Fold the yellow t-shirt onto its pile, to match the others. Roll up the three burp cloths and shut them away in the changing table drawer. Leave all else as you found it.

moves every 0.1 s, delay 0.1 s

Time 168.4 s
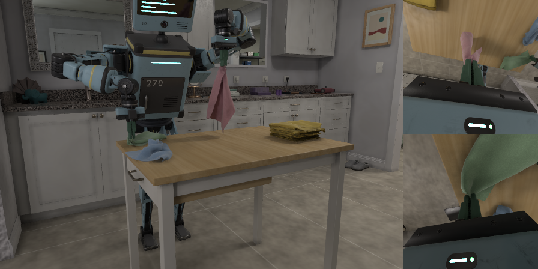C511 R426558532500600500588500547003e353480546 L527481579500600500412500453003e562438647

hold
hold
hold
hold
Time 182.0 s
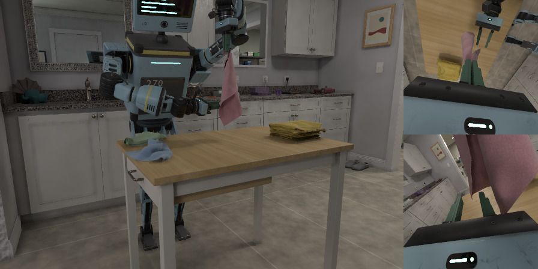C511 R526526577588500548547524415038e404502548 L529467561500600500452500588003e550436632

R513500507
R512500506500500500494
R512499506
R510500505500500500493
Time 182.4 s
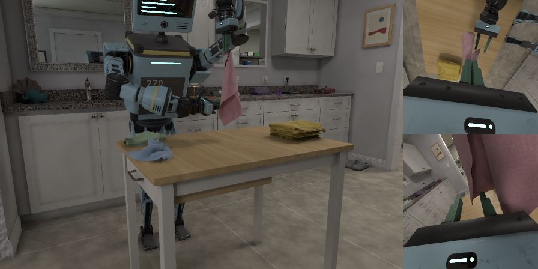C511 R531526580588500548547524415035e409503550 L529467561500600500452500588003e550436632

R509500505
R507500504
R504500502
R501500501
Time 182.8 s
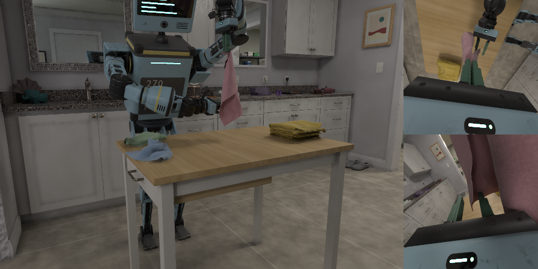C511 R534526582588500548546524415034e412503551 L529467561500600500452500588003e550436632

R500500500
hold
hold
hold
R500500500500500500466
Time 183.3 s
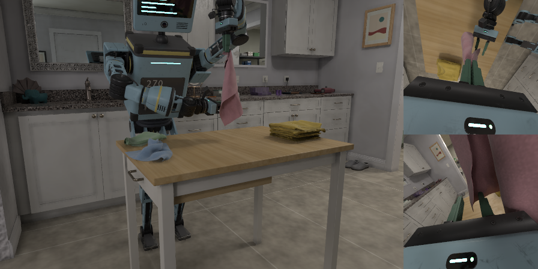C511 R534526582588500548546524415034e412503551 L529467561500600500452500588003e550436632

hold
hold
hold
hold
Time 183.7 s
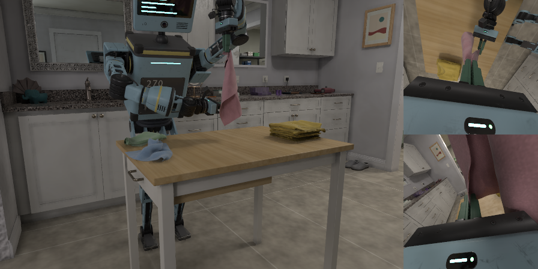C511 R534526582588500548546524415002e412503551 L529467561500600500452500588003e550436632

hold
hold
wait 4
R498499503503502504500 L502503500
R497498506505504508500 L503506499
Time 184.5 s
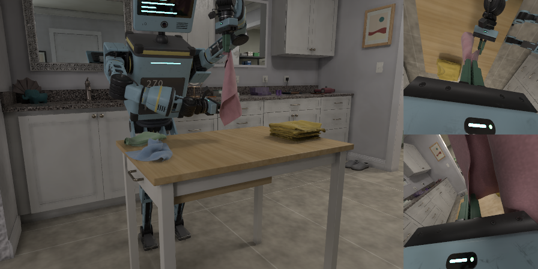C511 R534526582588500547546525415002e412503551 L529467561500600500452500588003e550436632

R496498507505505510500 L504508498
R494498508505505511500 L505509498
R493497509506506512500 L506510499
R494496511506506512500 L507510499
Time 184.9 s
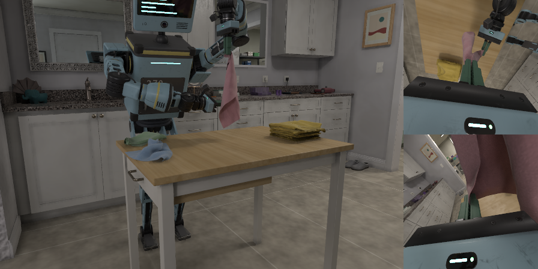C511 R532525585591511541534538414002e408499548 L531471561500600500452500588003e552438632

R494497511507505512500 L507511498
R493497510507505511500 L507512498
R493496510506506512500 L507512498
R494495510506506512500 L507512498
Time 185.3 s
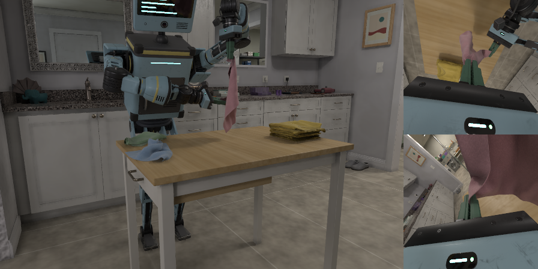C511 R529524590591523535519551416002e407494546 L534476560500600500452500588003e553441632

R494496511506506512500 L507512498
R494496511507506512500e504490498 L508513498
R494495510507506512500e505488499 L508514498
R494494510507506513500e507484499 L508514498
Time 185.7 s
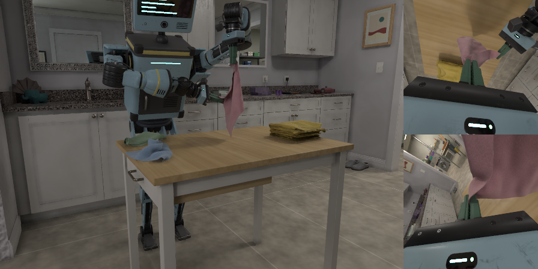C511 R526522594588537529501561421002e409489545 L537482559500600500452500588003e555444632

R494493510507506513500 L508514498
R493495510507506513500 L509516498
R494494510507506513500 L508515497
R493495510507506513500 L507515498
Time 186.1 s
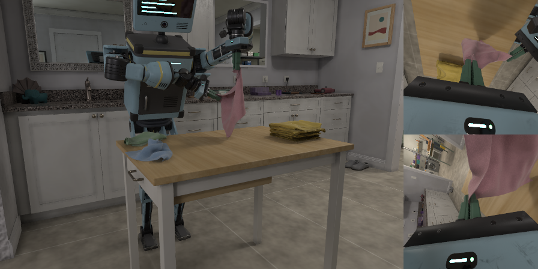C511 R523519598582551526481567428002e413481545 L541488558500600500452500588003e557447632

R494495509506506513500 L507516499
R495495508506506512500 L507516498
R495495508506505512500 L506516498
R495495507507505512500 L505517498
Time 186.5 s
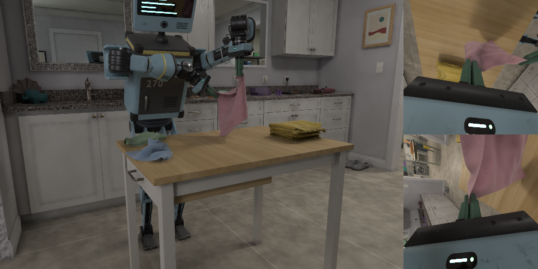C511 R520517602574563524462568438002e417474546 L544495557500600500452500588003e558451633

R495496507507506512500 L505518499
R495496507506506512500 L506520499
R496496506506505511500 L506520499
R496496506506505511500 L505520498e502506500
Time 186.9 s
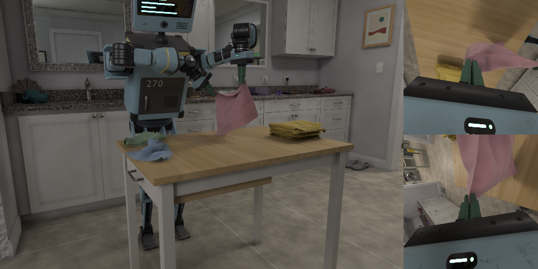C511 R518515605563573525445565448002e420469548 L546503557500600500452500588003e559455633

R496497506505505511500 L504518498
R497496506505505510500 L503515499
R498496504504504508500 L503512500
R498499503504503506500 L503510499
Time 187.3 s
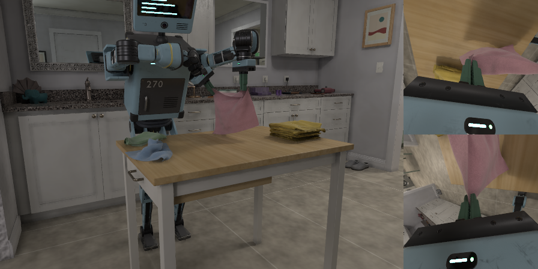C511 R516513608553580527432560458002e424466550 L548511556500600500452500588003e560458633

R498499502502502504500
hold
hold
hold
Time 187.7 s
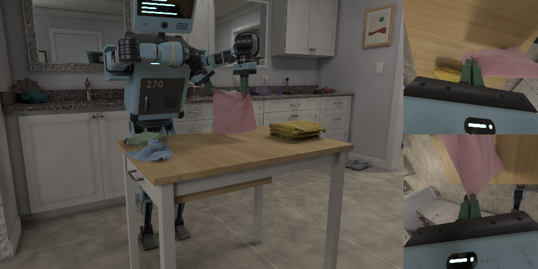C511 R516513608550582527428557461002e425466550 L549513556500600500452500588003e560458632

hold
hold
R501500500
R501501499
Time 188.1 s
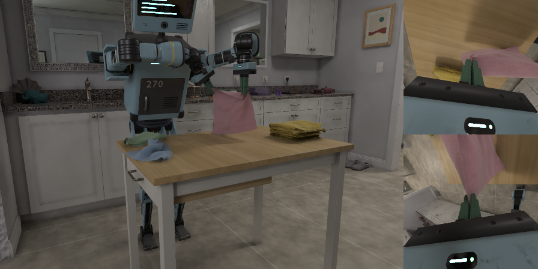C511 R516513608550582527428557460002e425466550 L549513556500600500452500588003e560458632

hold
hold
hold
hold
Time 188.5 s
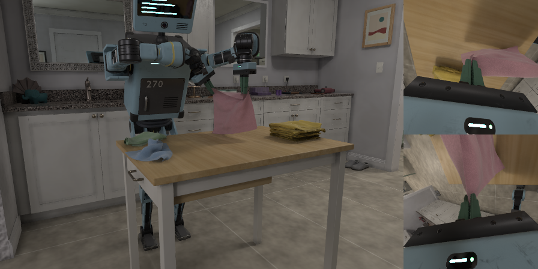C511 R516513608550582527428557461002e425466550 L549513556500600500452500588003e560458632

hold
R504497502501500498500 L504502502
R508495504502500496500 L507503504
R511494505503500496500 L510504505
R512493506503501496500 L511504506
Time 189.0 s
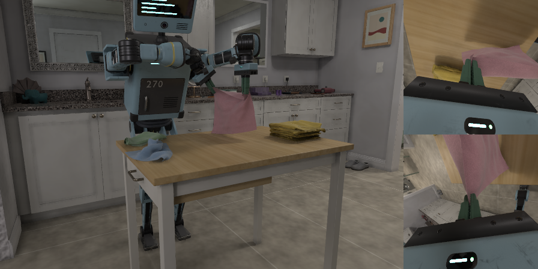C511 R519512610554579530431561462002e426467550 L551514557500600500452500588003e561459634

R512493507502500496500e505499504 L512504506
R512493506502500496500e505498504 L511504505
R509495504502500496500 L508504504
R505499503 L505507504
